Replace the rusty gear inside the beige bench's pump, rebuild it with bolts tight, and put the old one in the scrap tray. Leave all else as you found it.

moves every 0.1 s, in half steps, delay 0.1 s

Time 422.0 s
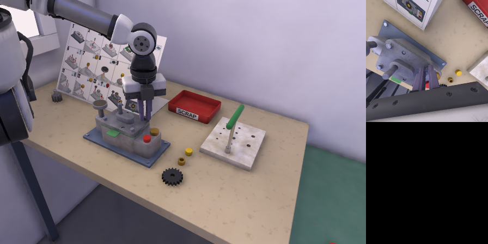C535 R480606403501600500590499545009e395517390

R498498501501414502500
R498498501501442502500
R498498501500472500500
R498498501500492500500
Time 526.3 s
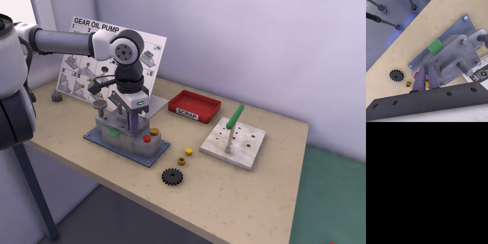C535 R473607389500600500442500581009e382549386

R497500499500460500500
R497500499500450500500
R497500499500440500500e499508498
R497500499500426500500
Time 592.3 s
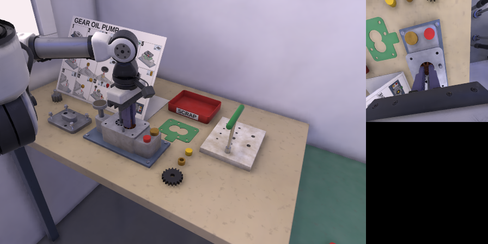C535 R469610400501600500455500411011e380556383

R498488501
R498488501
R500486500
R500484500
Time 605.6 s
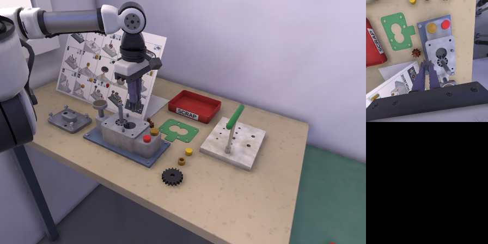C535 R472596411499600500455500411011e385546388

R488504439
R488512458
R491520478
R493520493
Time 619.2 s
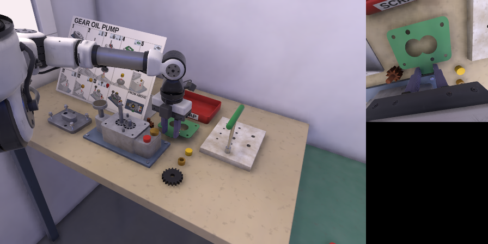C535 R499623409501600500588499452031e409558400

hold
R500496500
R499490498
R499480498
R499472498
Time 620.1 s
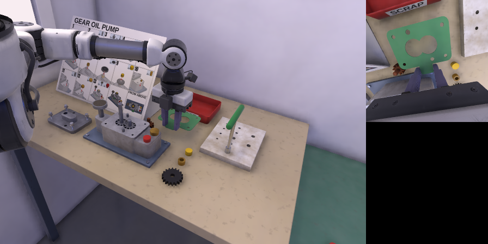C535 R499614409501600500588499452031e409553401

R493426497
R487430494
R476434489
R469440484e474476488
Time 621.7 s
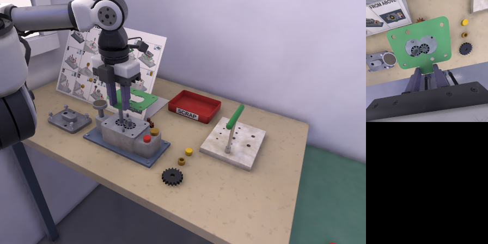C535 R465589392501600500589499454031e374545378

R489552493
R497554499
R501546502
R501534502
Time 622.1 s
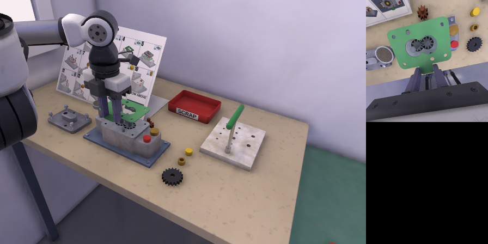C535 R459599389501600500589499454031e370550374

R500522500
R500514500
R500510500
R500508500
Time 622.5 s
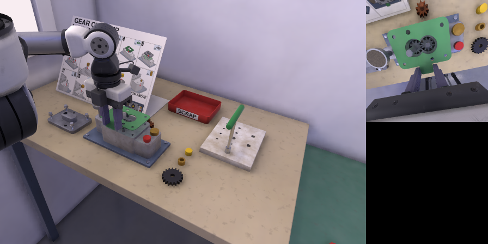C535 R459604390501600500589499454031e370552373

R498506501
R498506501
R500506500
R500506500
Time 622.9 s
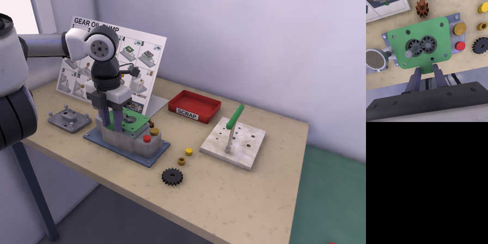C535 R459606390501600500589499454031e370553373

hold
hold
hold
R500500500502498499500
R500502500
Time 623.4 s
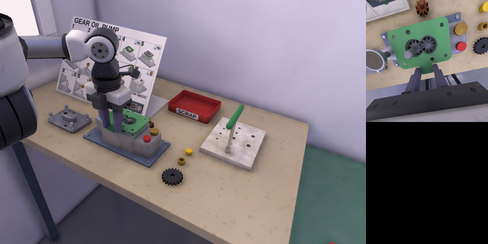C535 R459607390501600500589499454031e370553373

R499504498503500501500
R499504498503500501500
R499502498
R499502498502500499500
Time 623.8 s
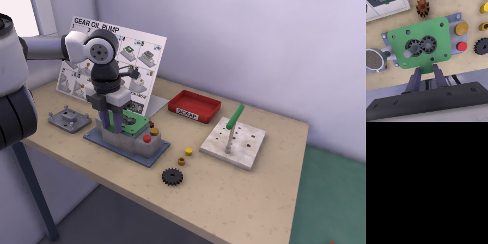C535 R459607390501600502589500455031e370553372

R499502498502500499500
hold
hold
hold
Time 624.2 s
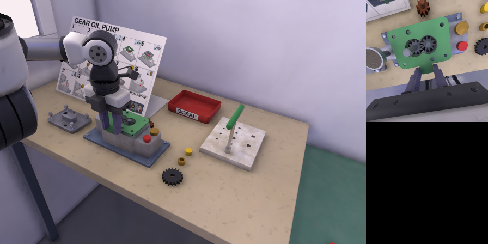C535 R459608389501600502589500455031e369554372

hold
R501500502
R501502502
hold
R502504499
R502506499
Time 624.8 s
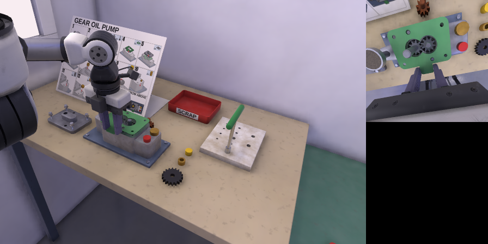C535 R459608389501600502589500455031e369554372

R502506499
R500506500
hold
R499504498
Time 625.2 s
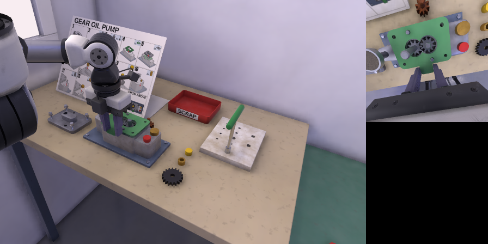C535 R459609389501600503589500455031e370554372

R500504500
R500504500
R501504502
hold
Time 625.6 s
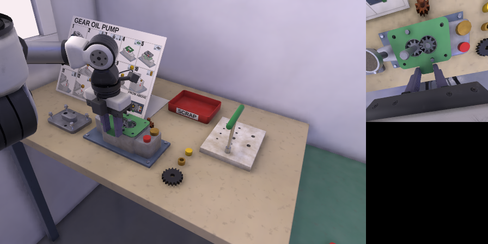C535 R459610389501600502589500455031e370555372

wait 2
R500500500
R500502500
R499502498
R497502499
hold
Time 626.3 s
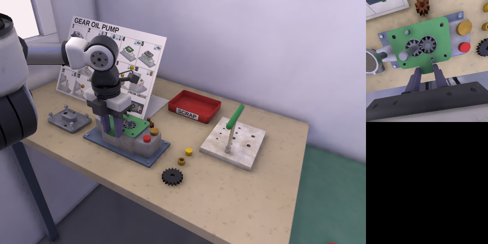C535 R459611389501600502589500455031e370555372

hold
hold
R500500500500500500513
hold
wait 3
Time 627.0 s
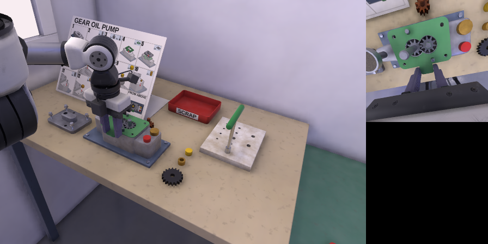C535 R459611389501600502589500455031e369555372

hold
hold
hold
R500494500498500501500e505504504
R501486497497500502500
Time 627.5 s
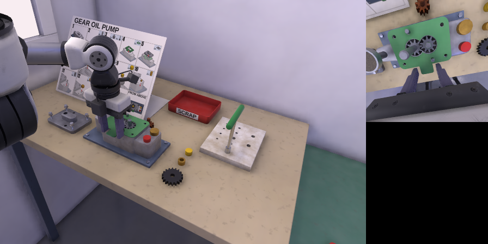C535 R459611389501600502589500455044e369555372

R499472498
R494462499498498501500
R482460504498492501500
R468464513498484501504
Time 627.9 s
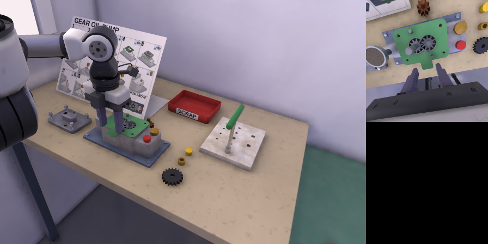C535 R458604389500600501590500456044e370553372

R449472524500476500500
R436480533500468500500
R431488541500460500500
R433496544500452500500
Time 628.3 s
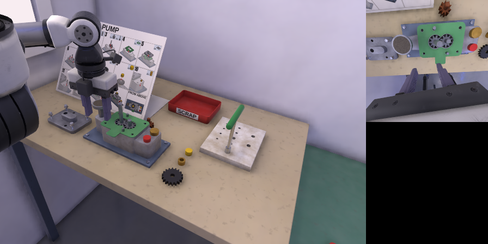C535 R447599394500600500596500473048e364550365

R440504547500440500500e478508462
R444510549500432500500
R446514550500428500500
R447514547500428500503
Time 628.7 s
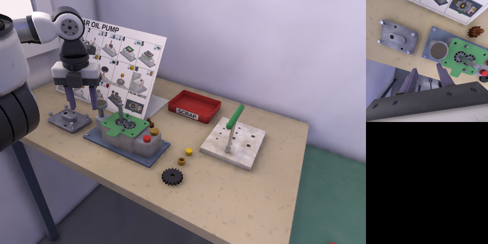C535 R435600404500600500599500516048e359551356

R444512547501428502500
R440516551501426502500
R444516549500426500500
R446520545500430500495e499514494
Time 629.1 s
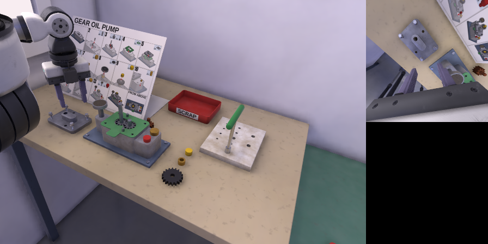C535 R424603414500600500578500563051e358551353

R453534541501444502500
R463552535501458502500
R477560524500474500500
R488562515500486500500
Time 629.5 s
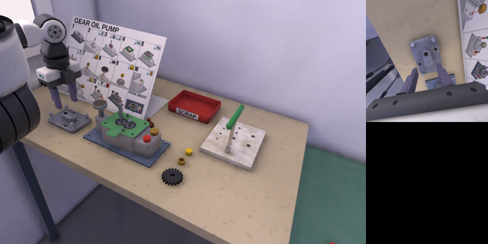C535 R415611421500600500549500587046e357555352

R495552508501494502500
R497542502
R500528500
R498516501
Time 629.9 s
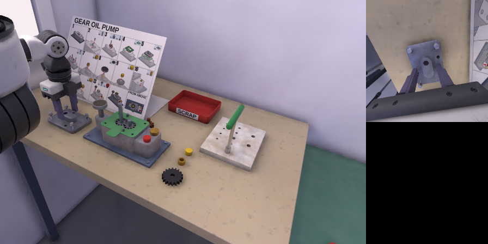C535 R413621423499600500545500589046e358560352

R500508500
R500508500
R502508499
R500508500
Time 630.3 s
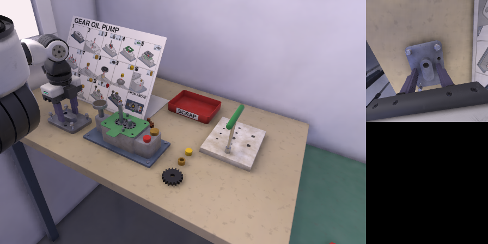C535 R413623423499600500546500589046e358561351

R501506502
R501506502
hold
hold
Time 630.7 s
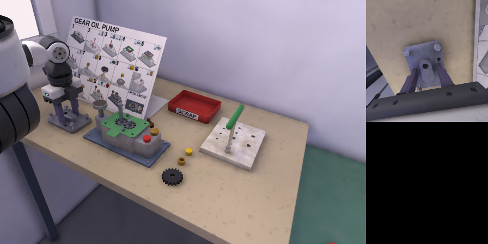C535 R414624423499600500546500589046e358562352

hold
R498500501499500498460
R498498501499500498460
R500498500500500500460
R500500500500500500461
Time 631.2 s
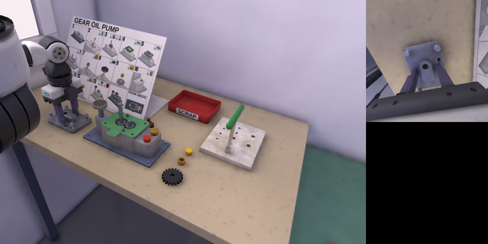C535 R413624423500600500546500589039e358562352

hold
hold
hold
hold
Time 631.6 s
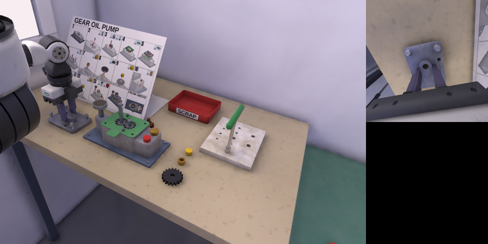C535 R413624423500600500546500589026e358562352

hold
R500498500
R500494500
R500488500
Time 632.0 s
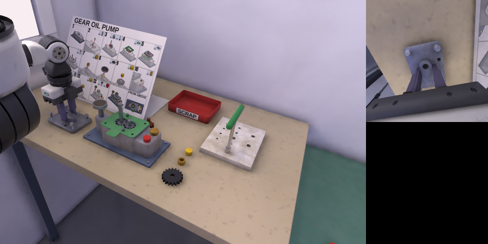C535 R413624423500600500546500589026e358562352

R501482502
R501480502
R498476501
R498460501
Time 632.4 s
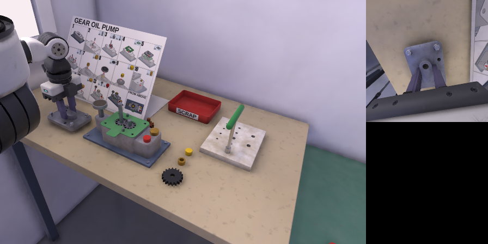C535 R414621423500600500546500589026e358561352

R498444501e497482499
R499436498
R500436496
R500430496
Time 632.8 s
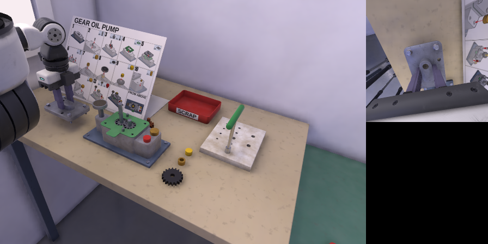C535 R413611423500600500546500589026e358557352

R503422498
R512422497
R523426495
R534434491
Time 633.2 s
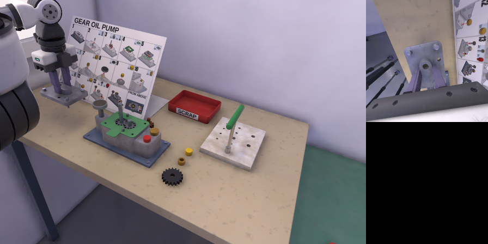C535 R415596422500600500546500589026e358549353

R545440489e512438519
R555458482
R562476475
R566490470
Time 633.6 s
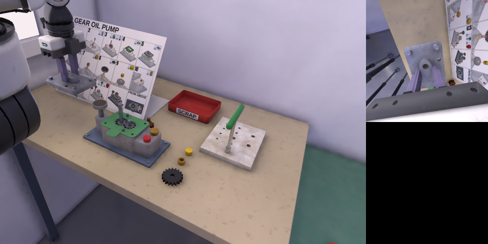C535 R424586419500600500546500589026e360539357

R567496472
R571496470
R572494467
R573494466
